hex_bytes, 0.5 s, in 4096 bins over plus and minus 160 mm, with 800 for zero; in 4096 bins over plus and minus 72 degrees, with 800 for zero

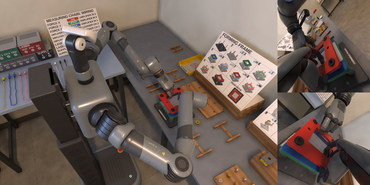R 256 904 714, 20 97 12, -31 -5 95, 17, tips 17 24 108, 26 70 109, 6 45 63, -13 42 57. L 152 901 804, 24 97 8, -59 8 80, 17, tips 17 -24 107, 26 -70 109, 6 -45 63, -13 -42 57. Base. Camera 1014, -2 74 67, 100 3 0

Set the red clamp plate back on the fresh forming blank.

82D8008CA800800800FBB8008008008008008008008008008008008008368178D0800800800FAF800800800800800800800800800800800800800800800
